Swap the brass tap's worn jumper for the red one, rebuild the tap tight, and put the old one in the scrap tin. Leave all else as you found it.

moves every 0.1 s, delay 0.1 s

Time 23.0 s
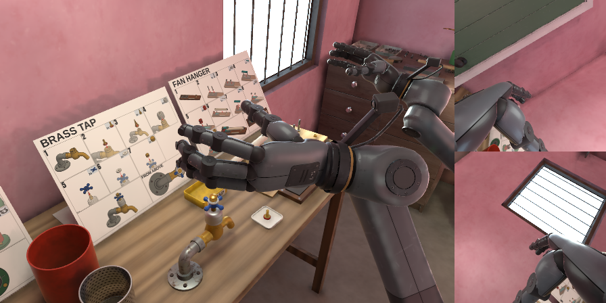C533 R573579470402483492494488599096t517487622i529606624m506607625r482607621e684652434 L500560352424483563564501577096t517513622i529394624m506393625r482393621e589643312

hold
Rm500498500
Rm500481499r501490501
Rm500456486r504458495
Ri500499500m500445464r505437468
Rm500458457r504448448
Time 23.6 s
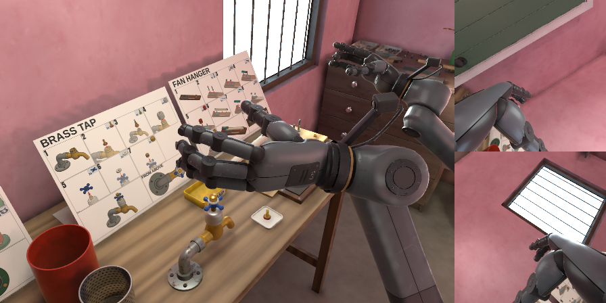C533 R573579470402483492494488599080t517487622i529606624m506563610r486564614e684652434 L500560352424483563564501577096t517513622i529394624m506393625r482393621e589643312

Rm500481469r501476454
hold
Rm500499494r500500493
Rm500500495r500501497
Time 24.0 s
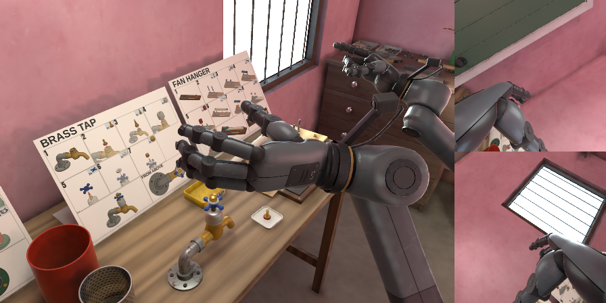C533 R573579470402483492494488599071t517487622i529605624m506544579r487540569e684652434 L500560352424483563564501577096t517513622i529394624m506393625r482393621e589643312

R500498500 L500498500
R500493500r500500499e500493500 L500493500e500493500
R500485500e501485499 L500485500e501485500
R501479500e500479500 L501479500e500479500
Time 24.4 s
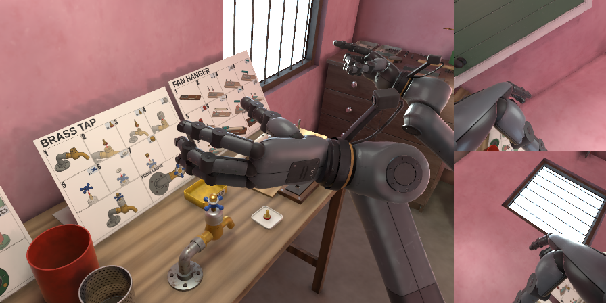C533 R573576470402483491494488599071t517487622i529605624m506544575r487540567e684649434 L500556352424483563564501577096t517513622i529394624m506393625r482393621e589640312

R501475500e498479504 L501475499e497477501
R500475500e497479504 L500475500e497477502
R499478500e499479501 L500477500e499478501
R500479500e500479500 L500479500e500479500
